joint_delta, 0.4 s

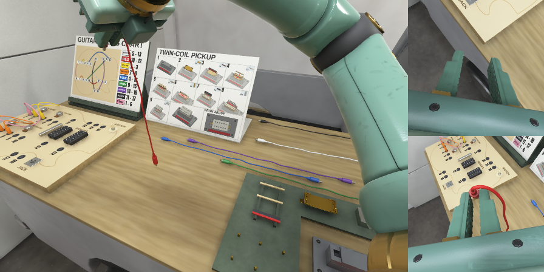R joints 128 44 -75 115 -142 100 -149, 558 -151 372, 85 15 -51, 18 -98 0, 10. L joints 119 38 -85 101 104 -87 71, 614 127 235, 60 -22 -77, -34 -94 0, 32. Torso joints 249. Base. Head -38 34. Camera 175 -54 422, 65 -51 -56, -61 -79 0

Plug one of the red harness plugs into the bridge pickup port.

R500500500500500500500490 B500500500 E501500
